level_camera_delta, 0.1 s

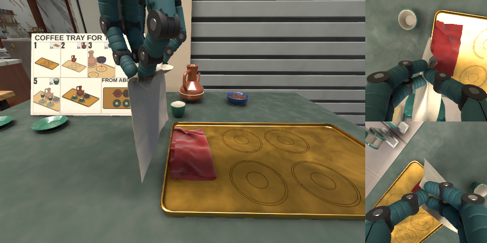R -44 30 177, -2 100 2, -69 -3 72, 0, tips 0 -6 143, 12 6 145, -12 6 145. L -44 40 321, -2 100 0, 100 2 7, 0, tips 0 6 143, 12 -7 145, -12 -6 145. Base. Head 0 30. Camera 260, 0 50 87, 100 0 0

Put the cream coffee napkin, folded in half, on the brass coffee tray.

Rt500505498i500497499m500495498 L500500500t500495498i500504499m500503499 B500497500 E500500
